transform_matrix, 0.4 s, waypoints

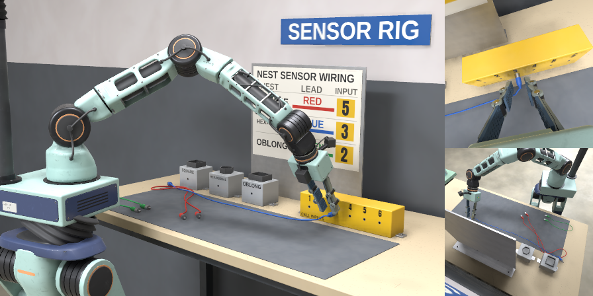R 403 -587 65, 52 -15 -84, -26 -96 1, 30. Base. Camera -1170 -1140 517, 86 48 -17, 49 -87 0
matrix: 0.809 -0.264 0.524 0.403 -0.216 -0.964 -0.153 -0.587 0.546 0.011 -0.838 0.065; gripper: 0.030
base: 0.000 0.000 0.000

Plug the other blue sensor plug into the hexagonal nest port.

matrix: 0.784 -0.048 0.618 0.420 -0.026 -0.999 -0.044 -0.432 0.620 0.018 -0.785 0.103
